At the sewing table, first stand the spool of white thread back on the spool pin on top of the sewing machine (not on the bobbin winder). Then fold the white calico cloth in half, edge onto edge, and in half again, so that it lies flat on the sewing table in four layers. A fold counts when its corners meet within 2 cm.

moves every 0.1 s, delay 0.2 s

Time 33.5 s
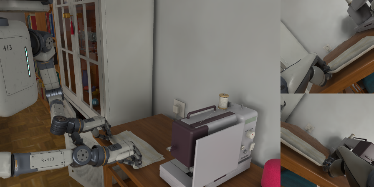C519 R494623424550581531569441542000t515538625i522549625m503546624r488547622l472549609e400580362 L466623470550581531431559457000t517465623i521453625m503457623r488453622l472451609e397587506

R500500499t501509495i499503499m501510500r498517503l498514501 L498501500t500493497i500493501m500488501r499483502l498488502
Rt499488500i499518501m499522501r499521501l499522501 L498500500t499511501i500479501m500475502r499474502l500477501
R499499499t499482500i498522500m500523501r500517499l501521500 Lt498517502i500480501m500476502r500483499
Rt499479501i498519499r502509498l502512499 L499499499t498518502i499483499m501485500r501493498l501490499
R498498500t500490500i499510499m501508500r501507499l502506499 L499498498t499508501i500491499m501492500r501495498l501494499
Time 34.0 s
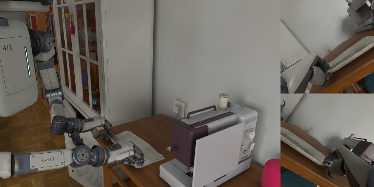C519 R494623424550581530569442542002t516539623i522555626m503556625r486562624l470562610e400580362 L465623470550581531431558457003t516463622i521444626m503445624r486438624l470438611e397587507

R497493499t500494501i500503500 L497493497t500506501l501496499e495500499
R495484498 L495484496500501500500t500505501e488501498
R498474501499498501500t500499500 L498475498499503502500t500502500r500499500e491499503
R502469505496496504500t500501500 L503469502498505506500t500499500
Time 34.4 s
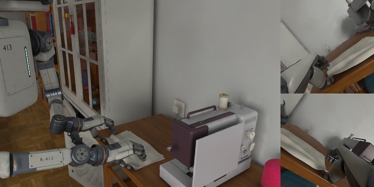C519 R493621423550581530569442543038t515520624i521574625m504573625r487573622l473575610e400579360 L465621469549581531431558457036t515479624i521427625m504428625r487427621l472425610e396587506

R509468512493493507500 L513468507497508511500
R514470518491491510500t500501500e551456494 L521469511496511514500
R517476520489490511500e551454505 L523474512495513515500
R516481521488488512500e551449514 L521480511494514515500e516489519
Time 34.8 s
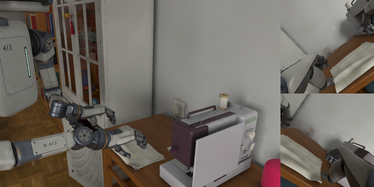C519 R494609426543585529569448550039t515520624i521573625m504573625r487574622l473575610e409569353 L466609470544586525423550461038t515480625i521427625m504427625r487426621l473424609e396586510

R516484519488488512500 L519485510495514515500e510493511
R517486518488489512500e539455530 L519489510495514516500e514492510
R517490518488489512500e529473539 L519492510494514516500
R514493518489489512500 L517494509495513515500
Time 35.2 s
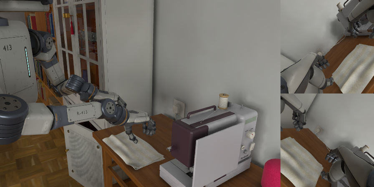C519 R500601434524595518567471568038t515520624i521573625m504573625r487574622l473575610e431548358 L475600474526596512407529476037t515479625i521427625m504427625r487426621l473424609e403582518

R511493516491490510500 L514495507496511513500
R507495512493492508500 L510496504496508510500
R504498506 L504498502
L500500500499501501500
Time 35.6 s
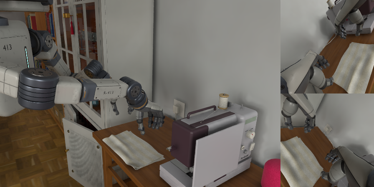C519 R506597441504600504558494581038t515520624i521573625m504573625r487574622l473575610e441539375 L482597478506600502400506493037t515479625i521427625m504427625r487426621l473424609e412576523

R500500499
R500500500
R500502500 L500502500
R500507500e500507500 L500507500e500508500
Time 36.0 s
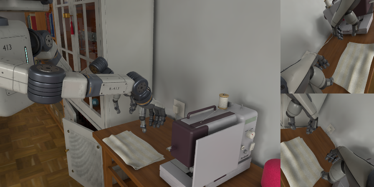C519 R507597442501600501555499583038t515520624i521573625m504573625r487574622l473575610e443539380 L483596478501600500400501497037t515479625i521427625m504427625r487426621l473424609e414575523

R500515500e500515500 L500515500e501517500
R500522500e500522500 L500522500e500522500
R500526500e500524501 L500526500e497522500
R500526500e500523502 L500526500e497522500
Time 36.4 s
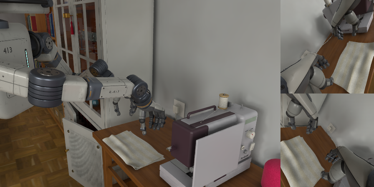C519 R507600442501600501555499583038t515520624i521573625m504573625r487574622l473575610e443542380 L483600478501600500400501497037t515479625i521427625m504427625r487426621l473424609e414579523

R500522500e500522501 L500523500e499521500
R501519500e500520500 L500519500e500520500
R500516500e500517499 L500516500e502519500
R500509500e501512498 L500509500e504516500
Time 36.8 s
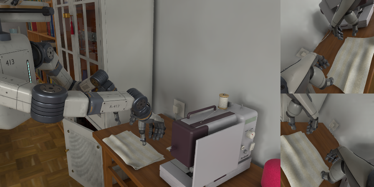C519 R507611442501600501555499583038t515520624i521573625m504573625r487574622l473575610e442552381 L483611478501600500400501497037t515479625i521427625m504427625r487426621l473424609e413588523

hold
L500500500
hold
hold
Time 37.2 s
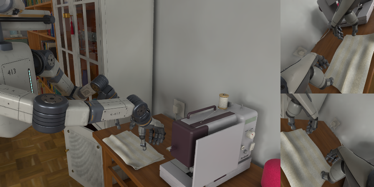C519 R507615442501600501555499583038t515520624i521573625m504573625r487574622l473575610e443557380 L483615478501600500400501497037t515479625i521427625m504427625r487426621l473424609e414595523

R500502500 L500501500
R500506500 L499506500
R500511500500499500500 L499511499
R499514500 L499515499
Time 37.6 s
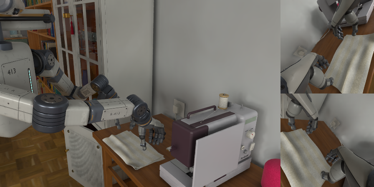C519 R507615442501600501555499583038t515520624i521573625m504573625r487574622l473575610e443557380 L483615478501600500400501497037t515479625i521427625m504427625r487426621l473424609e414594523

R500515500 L499515499
R500514501 L499514499
R500511500 L499512500
R499510500 L499510500
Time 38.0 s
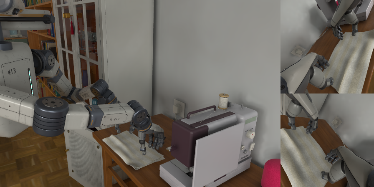C519 R507621442501600501555499584038t515520624i521573625m504573625r487574622l473575610e442561382 L482621478501600500400501497037t515479625i521427625m504427625r487426621l473424609e411595523

R500508500 L500508500
L501504500
R500504499 L501504500501501500500
R501504498500501501500 L503504499
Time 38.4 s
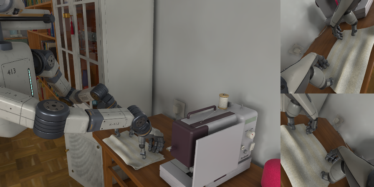C519 R507625442501600501555498584038t515520624i521573625m504573625r487574622l473575610e442563383 L482625478501600500400501497037t515480625i521427625m504427625r487426621l473424609e409596523

R502504496500502501500t500501500 L504504499500502500500t501499500i500500501
R502504495500503500500 L505504498500503500500
R502504494500504500500 L506504498500503500500t502498500m499498501
R503504493500503500500 L506504497500503500500t502497500
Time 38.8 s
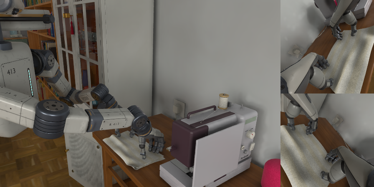C519 R507625442501600501555498583038t515520624i521573625m504573625r487574622l473575610e442563383 L483625477502600500400502498039t514481625i521427625m504428625r487426621l473424609e410596523

R503504493499503500500m500501501 L505504497500503500500i500499500
L503504498500503500500t503497500
R501504496t498498501 L502504499
R501504497500501500500i499500500 Lt503497499i500499500
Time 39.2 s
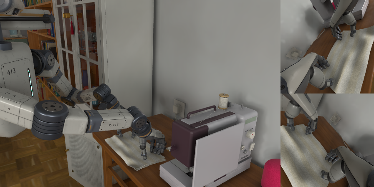C519 R508625440501600502559498581036t516522624i521573625m504573625r487574622l473575610e441563381 L485625476502600500400502503038t514481625i521428626m504427625r487426621l473424609e412596522

Lm500498500
Rt498498500 Lt502497499m501498500
hold
Rt498497500i501500500 Lt501498500
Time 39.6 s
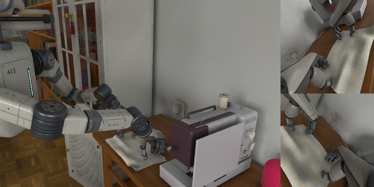C519 R508624440501600502561498579037t516522625i521573625m504573626r487574622l473575610e441563381 L486625476502600501400502505037t515479624i521427625m503427625r487426621l473424609e412596522

Lt501499501i500498500m500498501
Rt498497500m500500499
Rt498497500
hold
R499501498t498489500i500508500m500507500r500507500l500508500 L500502500t501509500i500491500m500491500r500492500l500493500
R499492498t498488500i500509500 L500496500t500511500i500493500m500489500
R497484495500502501500t499488500i500509500 L499489499500499501500t500512500m500489500r500494500l500494500
R489481490501505501500t501497500i500502500e499483475 L495482498500497500500t499506500m500496500
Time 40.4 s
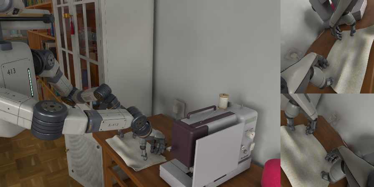C519 R508624439501600501561498579041t514519624i521575625m504575625r487575622l473577610e441563381 L486625476502600500400502505039t516479624i521424625m504425625r487425622l473423609e412596522

R481485483501507501500t502502500i500499500 L490482495500493500500t499500500m500502500
R475490478502510502500t502504500 L484486491500488500500m500504500
R473495477503511503500 L480493489500486500500
R472496476503511503500t500502500i500499500 L480500490500487500500
